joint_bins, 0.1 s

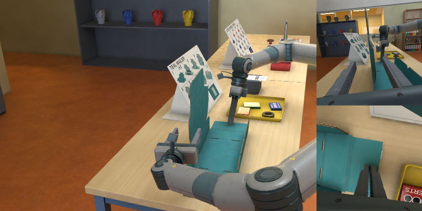R joints 79 57 -83 120 -98 76 -119, 544 -238 797, 13 22 -97, 5 -97 -22, 6. L joints 76 60 -92 90 3 57 76, 613 199 945, 6 -100 1, -100 -5 8, 70. Torso joints 580. Base. Camera 282 1271 1511, 35 -86 -38, -93 -35 -5

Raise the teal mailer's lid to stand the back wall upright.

129 127 128 128 129 129 128 16 129 129 128 127 127 130 129 139 128 128 128 128
